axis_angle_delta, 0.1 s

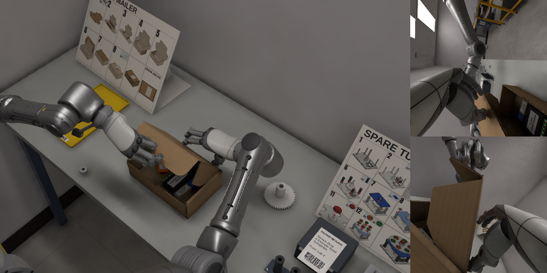R 710 -50 101, 4 57 -82, -16 81 56, 87, tips 10 -1 134, 26 103 135, 7 102 135, -11 43 72. L 565 -13 206, 60 -39 -70, 39 90 -17, 30, tips 15 -27 133, 25 -74 135, 6 -73 135, -11 -43 71. Base. Camera 61 -630 1202, 49 42 -76, 65 -76 0

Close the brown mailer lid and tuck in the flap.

right position: 0.0 0.0 -0.1; rotation: -0.24 -0.13 0.96 0.8; gripper: 8.6; thumb: 0.0 0.0 0.0; index: 0.0 0.0 0.0; middle: 0.0 0.0 0.0; ring: 0.0 0.1 -0.1
left position: 0.1 0.0 -0.6; rotation: -0.04 0.15 0.99 0.3; gripper: 3.1; thumb: 0.0 0.1 0.1; index: 0.0 0.1 0.0; ring: 0.0 0.0 0.0
base: 0.0 0.0 0.0
